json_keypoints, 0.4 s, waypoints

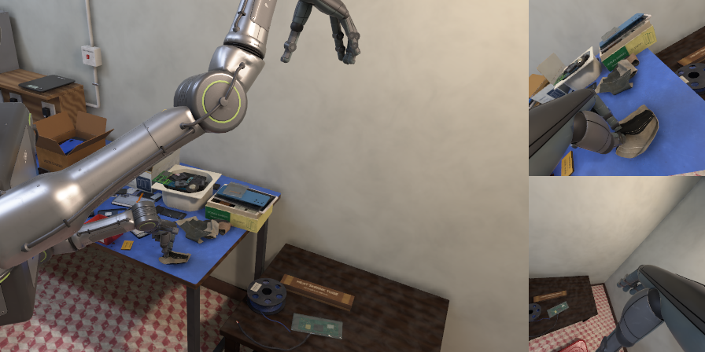R 739 33 818, 0 0 -100, 100 0 0, 114, tips 18 -13 147, 25 124 148, 5 125 149, -15 125 145, -33 123 122. L 456 446 21, -1 -2 -100, -53 -85 2, 0, tips 18 -48 149, 20 -65 150, 8 -54 74, -12 -51 66, -26 -50 61. Camera 302 -856 1054, 31 82 -48, 94 -32 7
{"right": {"points": [739.7, 33.4, 937.5, 672.2, 33.2, 817.7, 806.4, 33.2, 817.3], "thumb": [17.7, -12.6, 147.0], "index": [25.1, 124.1, 148.4], "middle": [4.7, 124.6, 149.1], "ring": [-14.9, 125.1, 144.7], "little": [-33.4, 122.9, 122.4]}, "left": {"points": [457.5, 447.6, 140.7, 450.7, 437.1, 21.0, 461.4, 454.1, 20.6], "thumb": [17.9, -47.6, 148.6], "index": [19.6, -64.7, 150.2], "middle": [7.5, -53.9, 74.4], "ring": [-11.8, -51.0, 66.5], "little": [-25.9, -49.8, 60.5]}}

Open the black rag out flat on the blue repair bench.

{"right": {"points": [739.0, 33.3, 937.9, 671.7, 33.2, 818.0, 805.9, 33.2, 817.8]}, "left": {"points": [457.8, 447.8, 147.4, 445.0, 428.0, 27.9, 466.9, 462.8, 26.9], "thumb": [18.0, -27.7, 147.7], "index": [17.4, -84.7, 149.4], "middle": [7.6, -51.9, 84.4], "ring": [-11.6, -47.6, 77.5], "little": [-25.0, -47.3, 66.4]}}
